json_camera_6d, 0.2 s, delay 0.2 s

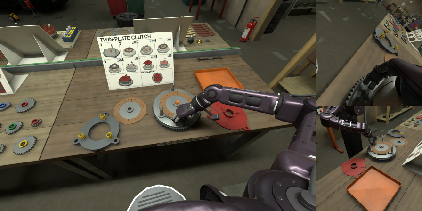R 110 79 597, 0 62 79, -100 7 -6, 28, tips 12 19 105, 20 60 105, 6 60 105, -8 34 55, -18 33 50. Base. Head -13 52. Camera 1435, 0 -62 -79
{"arm": {"position": [0.110, 0.079, 0.597], "rotation": [0.089, 0.784, -0.615, -0.996, 0.067, -0.058], "gripper": 0.028, "thumb": [0.012, 0.019, 0.105], "index": [0.020, 0.060, 0.105], "middle": [0.006, 0.060, 0.105], "ring": [-0.008, 0.034, 0.055], "little": [-0.018, 0.033, 0.050]}, "base": [0.000, 0.000, 0.000], "head": [-0.231, 0.907]}

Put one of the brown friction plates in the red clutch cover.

{"arm": {"position": [0.111, 0.071, 0.586], "rotation": [0.089, 0.784, -0.615, -0.996, 0.067, -0.059], "gripper": 0.028, "thumb": [0.012, 0.019, 0.105], "index": [0.020, 0.060, 0.105], "middle": [0.005, 0.060, 0.105], "ring": [-0.008, 0.034, 0.055], "little": [-0.018, 0.033, 0.049]}, "base": [0.000, 0.000, 0.000], "head": [-0.231, 0.907]}
